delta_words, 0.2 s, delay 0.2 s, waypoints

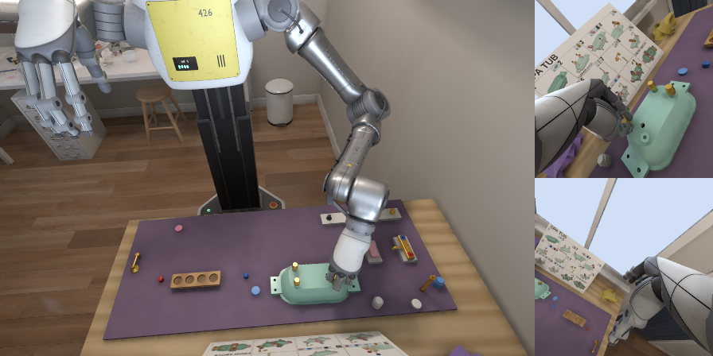R -276 212 376, 0 100 0, 6 0 -100, 104, tips 9 -10 133, 25 112 135, 7 113 135, -11 113 131. L 139 687 303, -3 100 -7, 44 8 89, 4, tips 17 -38 134, 26 -57 135, 6 -60 135, -11 -47 60. Base. Camera 780, -4 72 69, 100 5 0

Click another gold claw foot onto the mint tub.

R right 0 L up 3 tipaway 0 close 4t497493498i499502499m500507497r500501500 B500500500
